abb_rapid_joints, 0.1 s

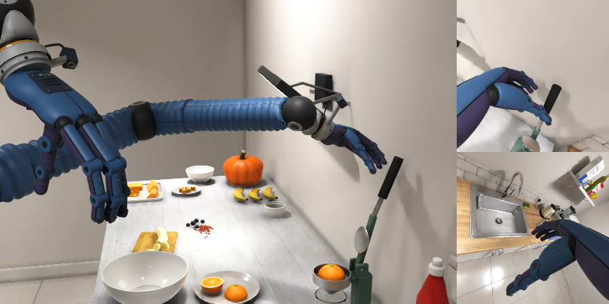R joints 124 18 -87 99 -93 92 -100, 623 111 581, 0 0 -100, 100 0 0, 116, tips 15 -27 139, 23 111 142, 6 111 142, -11 111 137. L joints -13 100 19 83 55 -57 119, 713 934 440, 75 2 -66, 6 -100 4, 67, tips 15 -1 143, 23 -83 142, 6 -84 142, -10 -83 137. Torso joints 395. Camera 1090 -230 768, -56 79 -24, 82 58 -1
T_ROB_R: MoveAbsJ [124.2,18.4,-86.9,98.8,-93.5,92.3,-99.7], vmax, fine, tool0;
T_ROB_R: g_MoveTo 116.2;
T_ROB_R: Set_thumb [15.0,-27.0,138.7];
T_ROB_R: Set_index [23.1,110.7,142.2];
T_ROB_R: Set_middle [6.1,110.9,142.1];
T_ROB_R: Set_ring [-10.6,111.5,137.5];
T_ROB_L: MoveAbsJ [-12.7,100.2,18.7,83.1,55.3,-57.0,119.4], vmax, fine, tool0;
T_ROB_L: g_MoveTo 67.2;
T_ROB_L: Set_thumb [14.8,-1.4,143.4];
T_ROB_L: Set_index [23.0,-82.8,142.1];
T_ROB_L: Set_middle [5.9,-84.5,141.9];
T_ROB_L: Set_ring [-10.4,-82.7,137.4];
Set_torso [395.1];

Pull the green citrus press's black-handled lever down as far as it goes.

T_ROB_L: MoveAbsJ [-20.0,104.2,19.0,80.4,56.7,-51.7,124.2], vmax, fine, tool0;
T_ROB_L: g_MoveTo 60.8;
T_ROB_L: Set_thumb [14.8,-4.4,143.4];
T_ROB_L: Set_index [23.0,-77.8,142.1];
T_ROB_L: Set_middle [5.9,-79.5,141.9];
T_ROB_L: Set_ring [-10.4,-77.7,137.4];
